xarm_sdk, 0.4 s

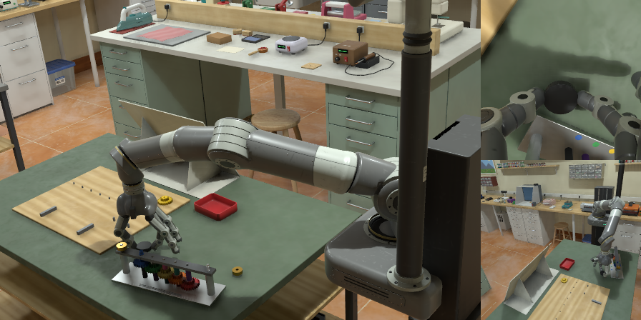R 730 241 40, 0 0 -100, -77 -64 0, 38, tips 0 -32 176, 30 95 177, 0 29 178, -30 95 176. Base. Camera -591 1182 1042, 63 -65 -43, -74 -66 -8
arm.set_servo_cartesian([730.2, 240.7, 39.8, -180.0, 0.1, -49.9])
arm.set_gripper_position(210)
arm.move_thumb(0.0, -31.6, 175.8)
arm.move_index(30.3, 94.6, 176.6)
arm.move_middle(0.0, 29.3, 177.9)
arm.move_ring(-30.3, 95.1, 176.1)
base.move(0.0, 0.0, 0.0)

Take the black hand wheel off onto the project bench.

arm.set_servo_cartesian([730.6, 240.7, 34.4, -179.9, 0.0, -49.9])
arm.set_gripper_position(126)
arm.move_thumb(0.0, -16.9, 171.7)
arm.move_index(30.3, 94.5, 176.7)
arm.move_middle(0.0, 6.7, 170.7)
arm.move_ring(-30.3, 94.7, 176.2)
